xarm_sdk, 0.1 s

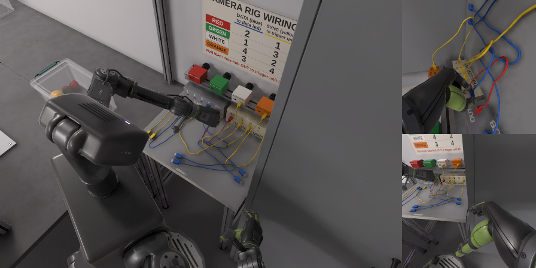R 312 -144 136, -14 61 -78, 98 22 0, 96, tips 15 -12 123, 21 106 124, 4 106 125, -13 107 122, -28 104 102. L 546 301 64, 69 27 -67, -35 94 1, 4, tips 15 -30 124, 16 -53 126, 6 -45 62, -10 -42 56, -22 -42 51. Base. Camera 60 -356 1085, 30 50 -81, 85 -53 -1
right.set_servo_cartesian([311.8, -144.4, 135.6, -179.7, -38.8, 102.3])
right.set_gripper_position(850)
right.move_thumb(15.0, -12.0, 123.1)
right.move_index(21.1, 105.7, 124.2)
right.move_middle(4.0, 106.2, 125.3)
right.move_ring(-12.5, 106.7, 121.6)
right.move_little(-28.1, 104.4, 102.2)
left.set_servo_cartesian([545.7, 301.1, 64.1, 179.1, 47.9, -160.2])
left.set_gripper_position(40)
left.move_thumb(15.0, -29.6, 124.0)
left.move_index(16.3, -52.9, 125.7)
left.move_middle(6.2, -45.2, 62.2)
left.move_ring(-10.3, -42.4, 55.7)
left.move_little(-22.0, -41.8, 50.7)
base.move(0.0, 0.0, 0.0)

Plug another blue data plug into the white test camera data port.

right.set_servo_cartesian([311.6, -144.4, 135.6, -179.7, -38.9, 102.3])
left.set_servo_cartesian([542.2, 298.4, 74.1, 179.7, 48.1, -158.9])
left.set_gripper_position(0)
left.move_thumb(15.4, -41.4, 120.8)
left.move_index(18.5, -39.4, 120.5)
left.move_middle(6.2, -45.2, 61.9)
left.move_ring(-9.8, -43.6, 55.3)
left.move_little(-21.6, -41.8, 50.5)
base.move(-0.1, 0.0, 0.0)
